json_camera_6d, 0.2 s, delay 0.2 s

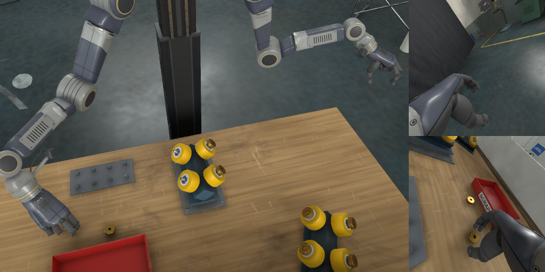R -390 247 908, 0 65 76, 81 44 -38, 44, tips 15 17 125, 24 76 125, 6 76 125, -10 40 66, -21 39 59. L 667 -208 1213, 21 73 65, -94 -5 35, 62, tips 15 -8 124, 24 -85 125, 6 -85 125, -10 -40 67, -21 -39 59. Base. Camera 870, 0 -65 -76
{"right": {"position": [-0.390, 0.247, 0.908], "rotation": [0.582, -0.618, 0.528, 0.813, 0.442, -0.379], "gripper": 0.044, "thumb": [0.015, 0.017, 0.125], "index": [0.024, 0.076, 0.125], "middle": [0.006, 0.076, 0.125], "ring": [-0.010, 0.040, 0.066], "little": [-0.021, 0.039, 0.059]}, "left": {"position": [0.667, -0.208, 1.213], "rotation": [-0.286, 0.678, -0.677, -0.936, -0.046, 0.349], "gripper": 0.062, "thumb": [0.015, -0.008, 0.124], "index": [0.024, -0.085, 0.125], "middle": [0.006, -0.085, 0.125], "ring": [-0.010, -0.040, 0.067], "little": [-0.021, -0.039, 0.059]}, "base": [0.000, 0.000, 0.000]}

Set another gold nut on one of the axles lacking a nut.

{"right": {"position": [-0.389, 0.249, 0.909], "rotation": [0.582, -0.618, 0.528, 0.813, 0.442, -0.379], "gripper": 0.031, "thumb": [0.015, 0.029, 0.122], "index": [0.024, 0.070, 0.124], "middle": [0.006, 0.070, 0.124], "ring": [-0.010, 0.040, 0.064], "little": [-0.021, 0.039, 0.058]}, "left": {"position": [0.667, -0.208, 1.213], "rotation": [-0.286, 0.677, -0.678, -0.936, -0.046, 0.349], "gripper": 0.062, "thumb": [0.015, -0.009, 0.124], "index": [0.024, -0.084, 0.125], "middle": [0.006, -0.085, 0.125], "ring": [-0.010, -0.040, 0.066], "little": [-0.021, -0.039, 0.059]}, "base": [0.000, 0.000, 0.000]}
